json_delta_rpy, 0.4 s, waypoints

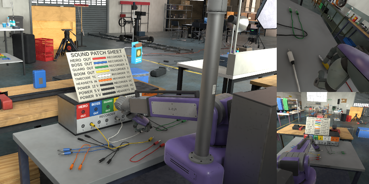R 591 3 38, 8 -13 -99, -51 -85 7, 8, tips 18 28 104, 18 67 105, 6 36 86, -9 32 78, -19 32 70. Base. Camera -752 900 751, 81 -52 -28, -53 -85 4

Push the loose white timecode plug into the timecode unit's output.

{"arm": {"position": {"x": 56.2, "y": -32.0, "z": 4.1}, "rotation": {"roll": -4.3, "pitch": -10.3, "yaw": -24.5}, "thumb": {"thumb_x": 0.1, "thumb_y": 0.0, "thumb_z": -0.1}, "index": {"index_x": -0.8, "index_y": 0.5, "index_z": -0.3}, "middle": {"middle_x": -0.1, "middle_y": -0.2, "middle_z": -0.5}, "ring": {"ring_x": -0.4, "ring_y": 0.2, "ring_z": -0.2}, "little": {"little_x": 0.4, "little_y": 0.2, "little_z": 0.3}}, "base": {"forward": -0.1, "left": 0.0, "turn_left": 0.0}}
